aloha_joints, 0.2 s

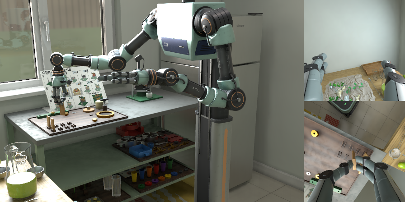R joints 35 27 61 23 -100 -52, 563 -466 166, -2 1 -100, 78 63 0, 2, tips 0 -10 145, 12 9 147, -12 10 146. L joints -15 8 132 -3 -23 91, 548 250 418, 100 -2 8, -1 -98 -18, 126, tips 0 75 145, 12 -74 147, -12 -74 147. Torso joints 897. Base. Camera 959 1373 650, -44 -86 -26, -89 46 -1
[-0.253, 0.142, 2.305, -0.061, -0.394, 1.586, 1.00, 0.000, 0.075, 0.145, 0.012, -0.074, 0.147, -0.012, -0.074, 0.147, 0.617, 0.478, 1.061, 0.398, -1.739, -0.908, 0.02, 0.000, -0.010, 0.145, 0.012, 0.009, 0.147, -0.012, 0.010, 0.146, 0.897, 0.000, 0.000, 0.000]

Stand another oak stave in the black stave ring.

[-0.253, 0.142, 2.305, -0.061, -0.395, 1.586, 1.00, 0.000, 0.075, 0.145, 0.012, -0.074, 0.147, -0.012, -0.074, 0.147, 0.594, 0.514, 1.162, 0.445, -1.835, -1.193, 0.00, 0.000, 0.009, 0.134, 0.012, -0.007, 0.138, -0.012, -0.006, 0.139, 0.897, 0.000, 0.000, 0.000]
